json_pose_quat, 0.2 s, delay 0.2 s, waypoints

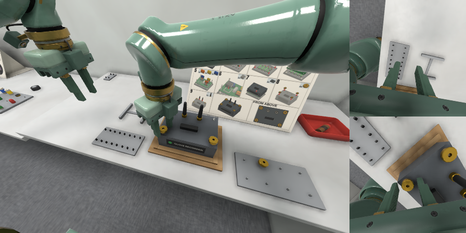R 444 116 913, 0 -1 -100, 89 -45 0, 39. L 449 352 992, 0 0 -100, 100 0 0, 32. Base. Camera 236 22 1184, 68 19 -70, 27 -96 0
{"right": {"position": [0.444, 0.116, 0.913], "rotation": [0.004, 0.853, 0.522, -0.002], "gripper": 0.039}, "left": {"position": [0.449, 0.352, 0.992], "rotation": [0.000, -0.706, -0.708, 0.001], "gripper": 0.032}, "base": [0.000, 0.000, 0.000]}

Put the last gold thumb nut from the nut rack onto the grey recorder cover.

{"right": {"rotation": [0.004, 0.853, 0.522, -0.001]}, "left": {"rotation": [0.000, -0.710, -0.704, 0.003]}}
